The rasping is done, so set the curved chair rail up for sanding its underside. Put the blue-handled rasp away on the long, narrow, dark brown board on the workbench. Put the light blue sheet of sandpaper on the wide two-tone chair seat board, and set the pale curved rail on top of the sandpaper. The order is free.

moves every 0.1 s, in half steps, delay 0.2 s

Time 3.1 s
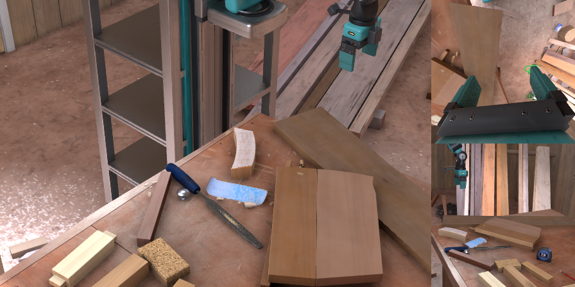C537 R591735647500600500568500574094e555624681

hold
R489504491
R477510477500502500490
R456518460
R439526443500504500493
R424530430500504500500
R420532424500504500494
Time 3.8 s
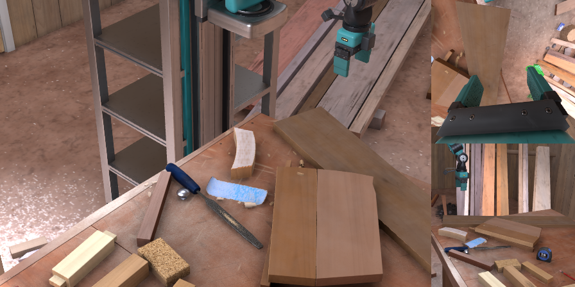C537 R585738641500600500568500573077e554625678

R420532424498504500500
R420534426498504500493
R420534426500504500500
R420532424500504500493
R420532424500504502500
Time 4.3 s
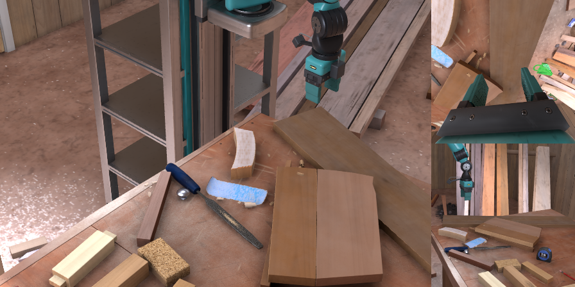C537 R564746622500600500571500571064e547630663

R420532424498504502493
R420534424498504500500
R418534424498506500494
R420534426
R420532426500504500492
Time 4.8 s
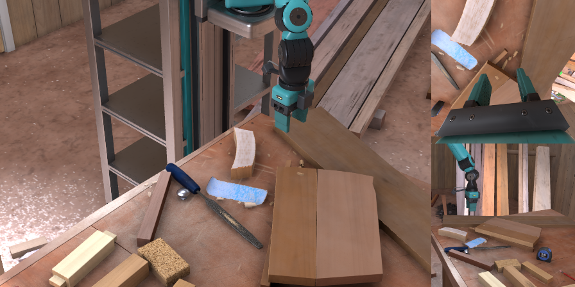C537 R546754604500600500573500568050e537640648

R418532424500504500500
R420532424500504500500
R422534426498504502500
R420534424498504502500
R424532428498504500500
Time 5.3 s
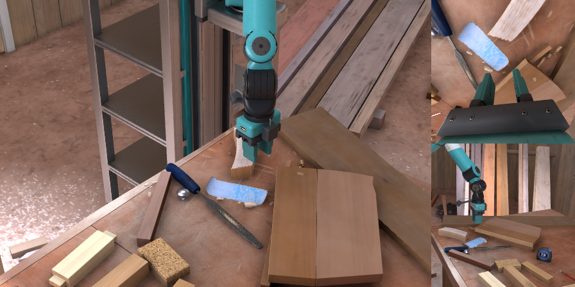C537 R522763583500600501576499565036e524654636

R424530430500504500500
R439526443500504500500
R460518460
R477510477
R489504489
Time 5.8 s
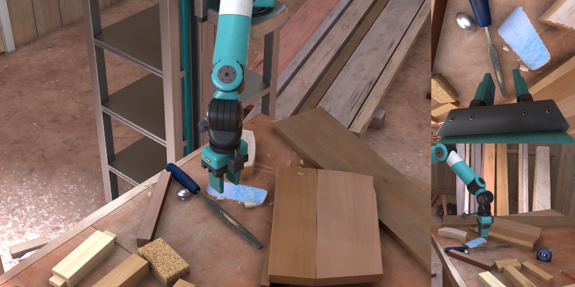C537 R505771567500600501578499563036e513672628

hold
R500500498
hold
R500500500
hold
R500512500
R500532500500502500500
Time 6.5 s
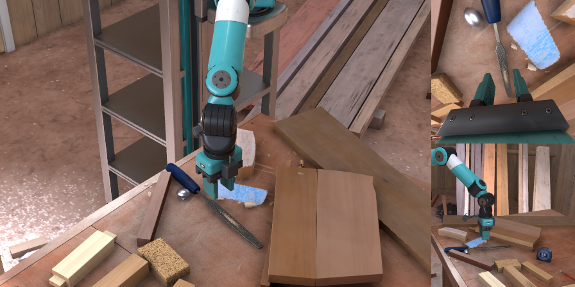C537 R502772564500600500578500562036e512676626

R500552500
R500560500
R500560500
R500548500
R500530500
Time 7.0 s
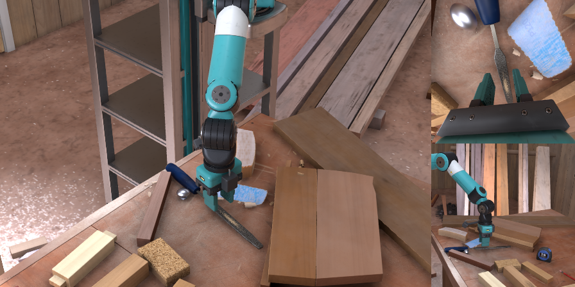C537 R502783564500600501579500562036e511683625

hold
hold
R500498500500500500464
hold
hold
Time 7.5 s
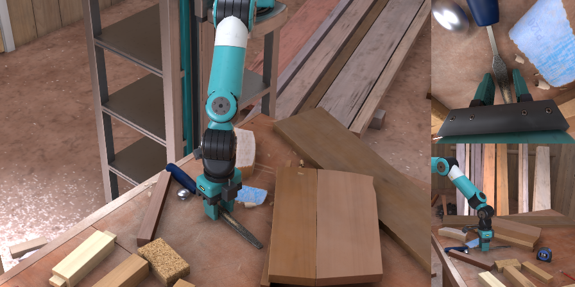C537 R502788564500600500579500562036e511689624

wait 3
R500480500
R500458500
R500428500
R500418502
R500424500
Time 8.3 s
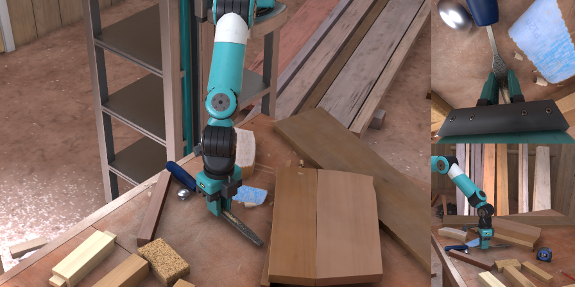C537 R502784564500600500579500562021e511686624

R500450500
R500476500
hold
hold
hold
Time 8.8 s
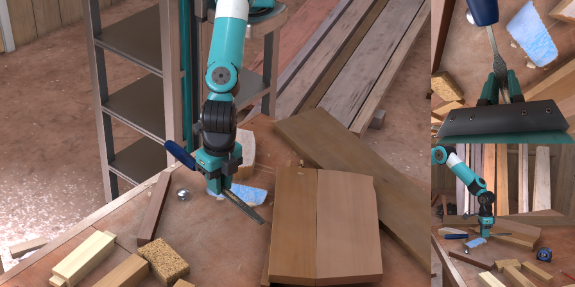C537 R502769564500600500579500562021e512675627

R517498509500502502500
R537498520
R564498533502502502500
R580500542502504502500
R591500547502504502500
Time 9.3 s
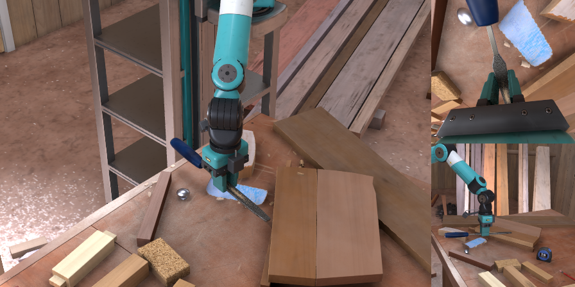C537 R507769566500600500579500561021e514672627

R595500549502504500500
R597500551502504500500
R597500551502504500500
R597498551502504500500
R597498549502504500500
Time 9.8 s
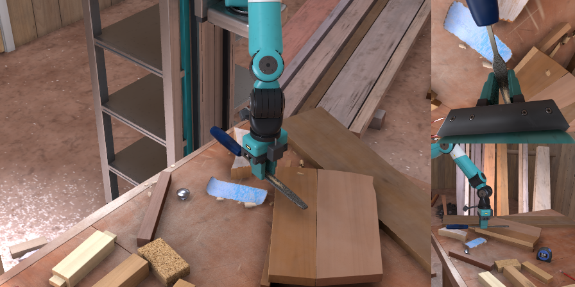C537 R531770578500600500582500558021e527663631

R599500553500504502500
R597500551500504502500
R595500549502504500500
R597500549502504500500
R597500551502504500500
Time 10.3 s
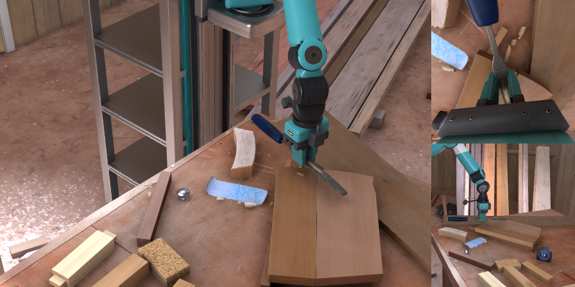C537 R556770591499600500584501554021e543658636

R595500551502504500500
R595500549502504500500
R593504547502504500500
R583522543
R562540535500502500500
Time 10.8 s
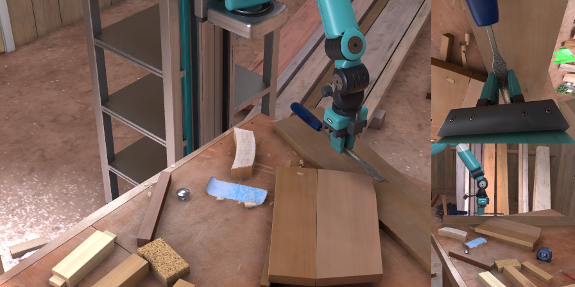C537 R580771604500600500586500550021e558656642

R535544518500502500500
R517540509
R502530500
R500522502
R498512500
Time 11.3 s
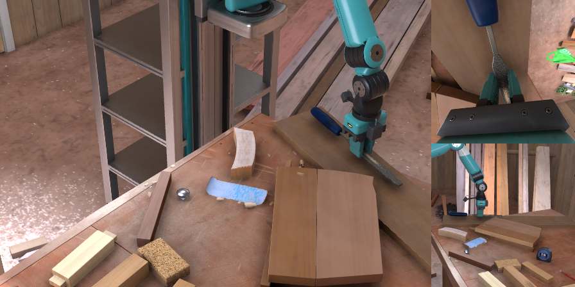C537 R592780610500600500587500549021e569663644

R500506500500500500515
hold
R500502500
hold
hold
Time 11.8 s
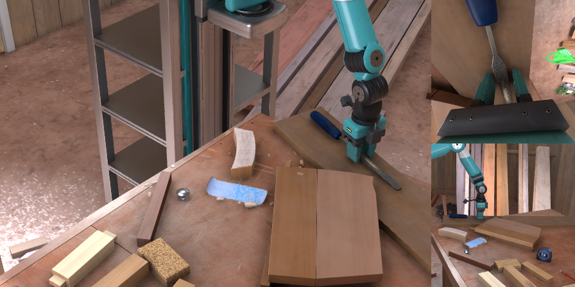C537 R592783610500600500587500549036e569665643

hold
R500482500
R498460500
R486438495500504500500
R469434490500508500507
R441454479500518500500
R416480471500526500500
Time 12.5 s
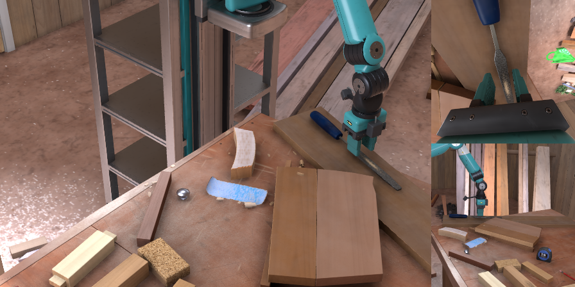C537 R592777610500600500587500549036e567660645

R402500465502530500500
R398502466502532500500
R398504466500532502500
R400504465500530502500
R400506465500530500500
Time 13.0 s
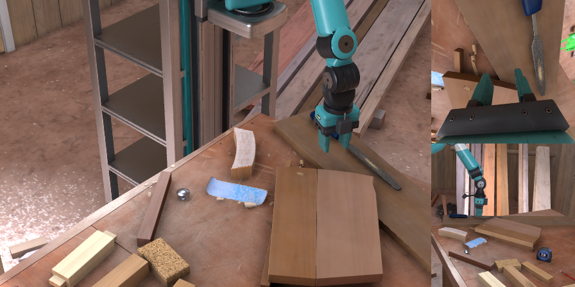C537 R570770602500600500596499528043e553654641

R400504465500530500500
R402504465498532500500
R400504463500532500500
R400504465500530500500
R400504465500530502500
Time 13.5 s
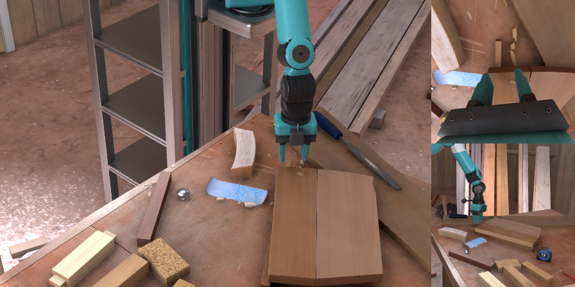C537 R544771593500600500600500500043e537656636

R406504467500528502500
R414504471500526500500
R435502478500520500500
R457500484498514500500
R480502493
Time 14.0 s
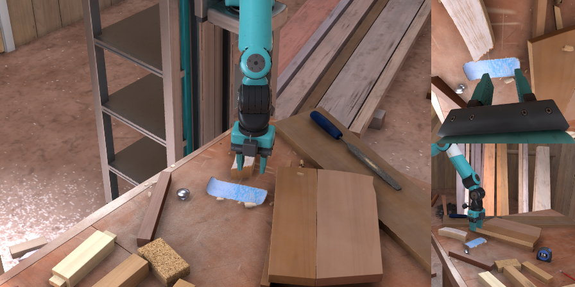C537 R520772584500600501597500475043e522660632

R490500497500502500500
hold
R500500500
hold
hold
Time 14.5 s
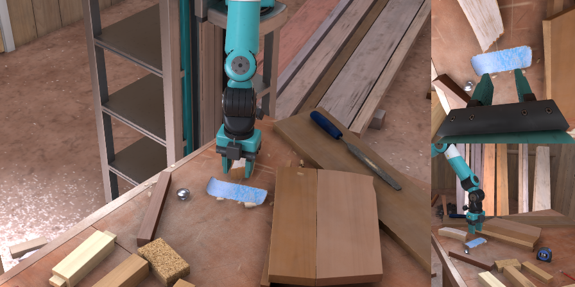C537 R514772582500600500595500468043e518662631

R500516500
R500534500
R500550502
R502556502
R502552500
R500538500
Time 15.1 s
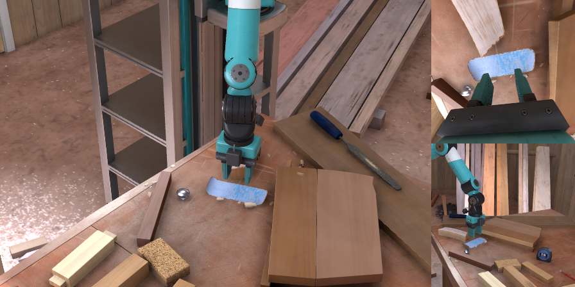C537 R514778582500600500595500468043e518666629

R500528500
R500524502
R502514504
R502506506500502500492
R502502508
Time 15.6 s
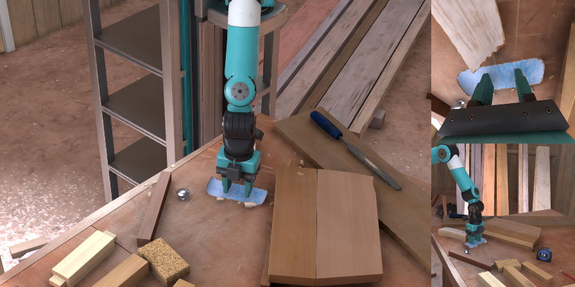C537 R514788582500600500595500468043e517674626

R502502508500500500490
R502502504500500500490
R504502502500500500490
R504502500500500500490
R504502500500500500490
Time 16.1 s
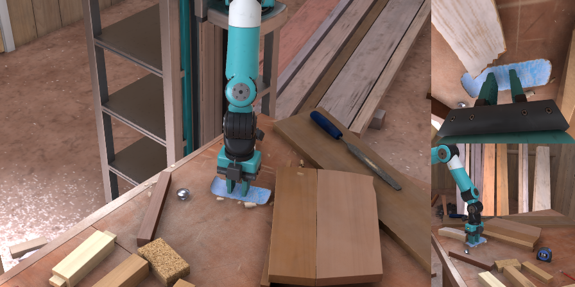C537 R514789584500600500595500468025e518674626

R504502500
R504502500500500500495
R504502500500500500495
hold
R502502500
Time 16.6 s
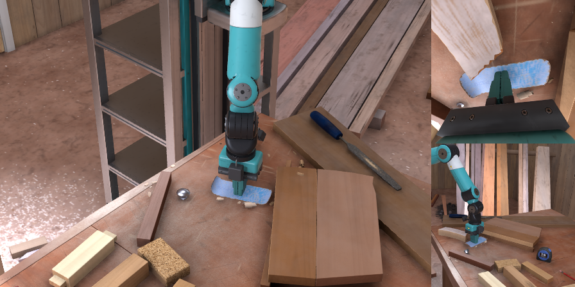C537 R515789583500600500595500468000e518674626

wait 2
R502496500
R502490500500500500540
R502486498500500500540
R502488498500500500536
R502494496
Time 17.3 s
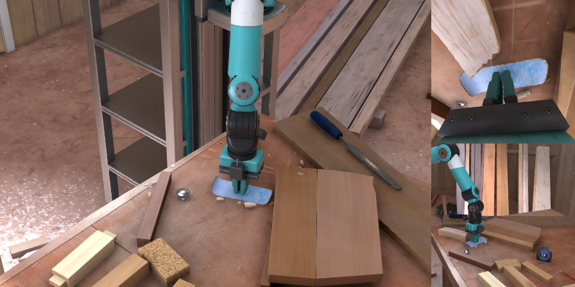C537 R516788583500600500595500468017e519673627

R502500496
R502508498
R502512500
R500514500
R498510500
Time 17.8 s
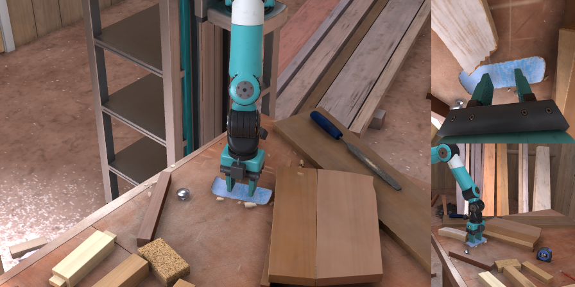C537 R516787583500600500595500468043e519673627

R498508502
R498506504500500500490
R498506504500500500490
R498506504500500500494
R498506504
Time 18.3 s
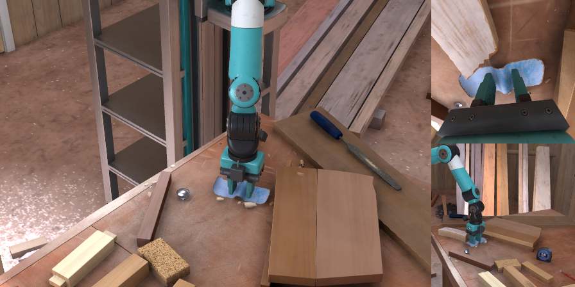C537 R516789583500600500595500468033e519674626

R498506504500500500490
R496506504500500500490
R496506504500500500495
hold
R498506502502500500494
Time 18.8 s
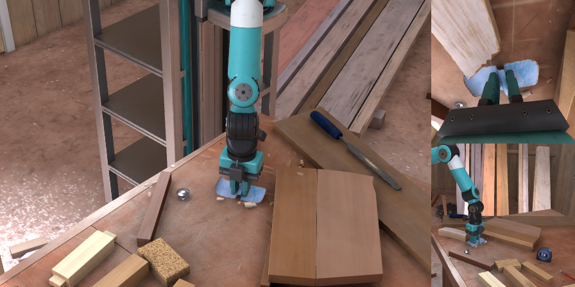C537 R515789583500600500595500468013e519674626

R496506504502500500494
hold
R496506504
hold
hold
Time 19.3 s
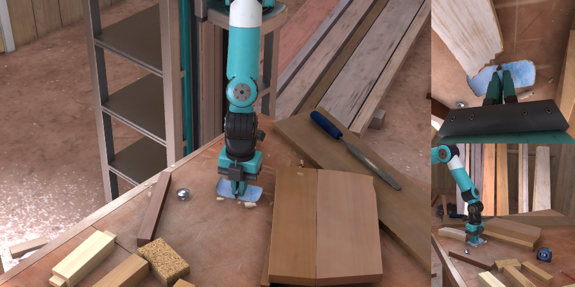C537 R515789583500600500595500468007e518674626

hold
R498488502
R498470502
R500442500500500500495
R502422500
R502414500
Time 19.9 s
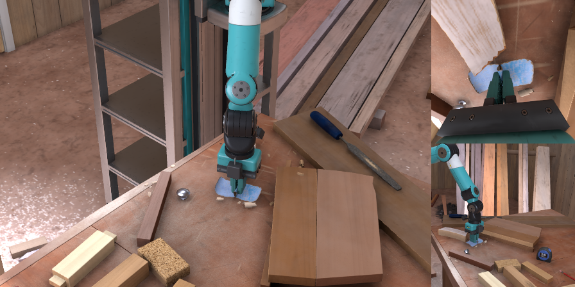C537 R514787584500600500595500468005e518672627

R500418500
R500438500500500500500
R500458500
R500480500
hold
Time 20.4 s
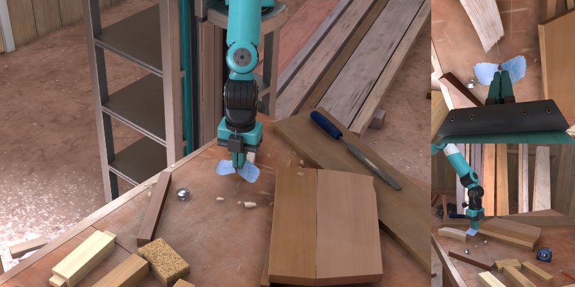C537 R514767584500600500595500468002e518657634

hold
hold
hold
R516500491500508500500
R531500480500516500500
R552498469500524500500
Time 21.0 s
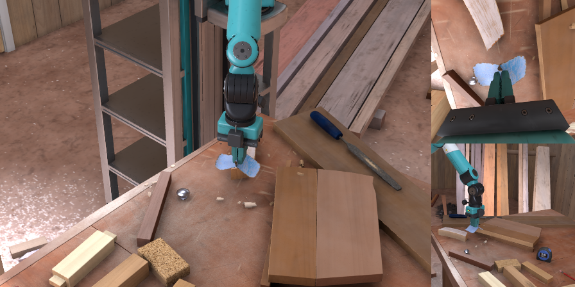C537 R514765584500600500595500468002e518656635

R564498460500530500500
R574498454500534500500
R575500452500538500500
R576498454498538500500
R574498454498536500500
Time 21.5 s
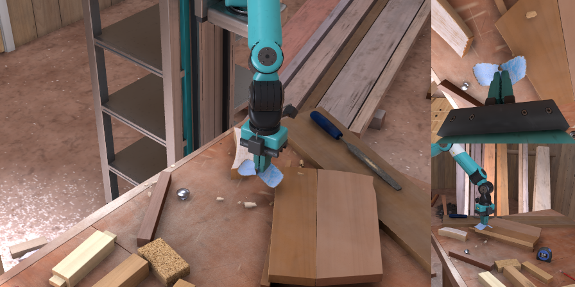C537 R529764574500600500584500445002e526660632

R575498452500536500500
R575500452500538500500
R574500456500538498500
R572502456498536498500
R562516461498532500500
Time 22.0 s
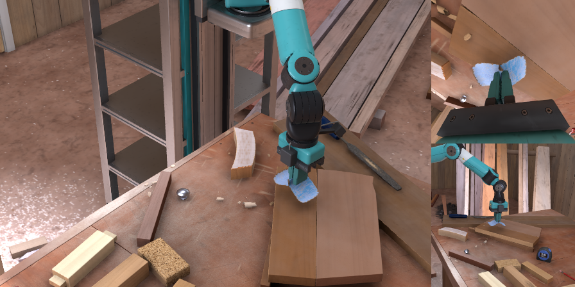C537 R549764562499600500561501421002e537671628

R550530467500528500500
R533542480500516500500
R515544489
R506540496
R500534498
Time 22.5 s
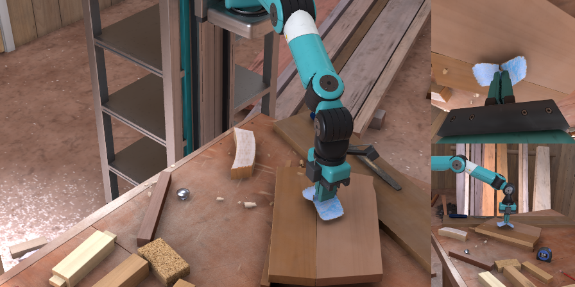C537 R561770554500600500542500409002e545690625

R500524500
R500520500
R500514500
R500506500500500500515
R500504500500500500513
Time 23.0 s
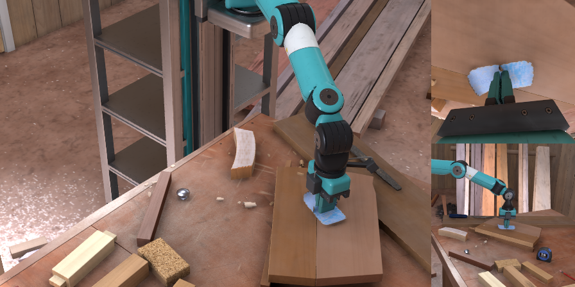C537 R562777554500600500542500409002e545698624

R500504500500500500518
R502504498
R502504498500500500518
hold
R500504498
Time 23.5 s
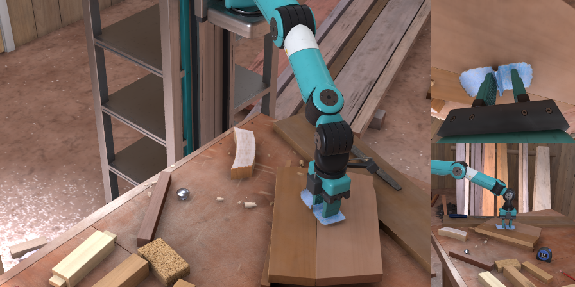C537 R562777553500600500542500409041e545699624

hold
hold
hold
R500484500
R498462502500500500507
R491440513500494500500
